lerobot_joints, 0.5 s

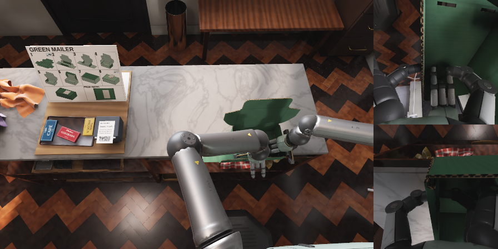R joints 79 25 -110 90 -66 -17 61, 521 -148 873, 10 -7 -99, -4 100 -8, 4, tips 0 -10 128, 23 81 144, 0 11 130, -23 77 145. L joints 80 21 -110 103 -52 -23 -13, 484 -3 912, 21 -23 -95, 98 6 20, 42, tips 0 30 129, 23 -102 129, 0 -30 131, -23 -102 129. Torso joints 866. Base. Camera 200 338 1940, 40 -2 -92, -4 -100 1
{"right_j1.pos": 78.5, "right_j2.pos": 25.4, "right_j3.pos": -110.2, "right_j4.pos": 89.7, "right_j5.pos": -65.9, "right_j6.pos": -17.4, "right_j7.pos": 61.4, "right_grip.pos": 3, "right_thumb_x.pos": 0.0, "right_thumb_y.pos": -10.3, "right_thumb_z.pos": 128.1, "right_index_x.pos": 23.0, "right_index_y.pos": 80.7, "right_index_z.pos": 143.8, "right_middle_x.pos": 0.0, "right_middle_y.pos": 11.5, "right_middle_z.pos": 130.3, "right_ring_x.pos": -23.0, "right_ring_y.pos": 77.5, "right_ring_z.pos": 145.0, "left_j1.pos": 80.0, "left_j2.pos": 21.4, "left_j3.pos": -110.0, "left_j4.pos": 102.6, "left_j5.pos": -51.9, "left_j6.pos": -23.0, "left_j7.pos": -13.0, "left_grip.pos": 34, "left_thumb_x.pos": 0.0, "left_thumb_y.pos": 29.9, "left_thumb_z.pos": 129.2, "left_index_x.pos": 23.0, "left_index_y.pos": -102.4, "left_index_z.pos": 129.0, "left_middle_x.pos": 0.0, "left_middle_y.pos": -30.2, "left_middle_z.pos": 131.1, "left_ring_x.pos": -23.0, "left_ring_y.pos": -102.3, "left_ring_z.pos": 129.3, "t1.pos": 865.6, "forward.pos": 0.0, "left.pos": 0.0, "turn_left.pos": 0.0}

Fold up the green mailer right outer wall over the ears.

{"right_j1.pos": 77.9, "right_j2.pos": 22.2, "right_j3.pos": -111.7, "right_j4.pos": 87.5, "right_j5.pos": -67.8, "right_j6.pos": -19.1, "right_j7.pos": 62.7, "right_grip.pos": 0, "right_thumb_x.pos": 0.0, "right_thumb_y.pos": 4.7, "right_thumb_z.pos": 117.2, "right_index_x.pos": 23.0, "right_index_y.pos": 78.3, "right_index_z.pos": 145.2, "right_middle_x.pos": 0.0, "right_middle_y.pos": -13.6, "right_middle_z.pos": 111.5, "right_ring_x.pos": -23.0, "right_ring_y.pos": 77.1, "right_ring_z.pos": 145.2, "left_j1.pos": 83.3, "left_j2.pos": 25.3, "left_j3.pos": -104.9, "left_j4.pos": 103.7, "left_j5.pos": -61.6, "left_j6.pos": -15.0, "left_j7.pos": 3.8, "left_grip.pos": 32, "left_thumb_x.pos": 0.0, "left_thumb_y.pos": 30.1, "left_thumb_z.pos": 129.8, "left_index_x.pos": 23.0, "left_index_y.pos": -102.6, "left_index_z.pos": 128.8, "left_middle_x.pos": 0.0, "left_middle_y.pos": -27.2, "left_middle_z.pos": 131.0, "left_ring_x.pos": -23.0, "left_ring_y.pos": -102.5, "left_ring_z.pos": 129.1, "t1.pos": 865.2, "forward.pos": 0.0, "left.pos": 0.0, "turn_left.pos": 0.0}
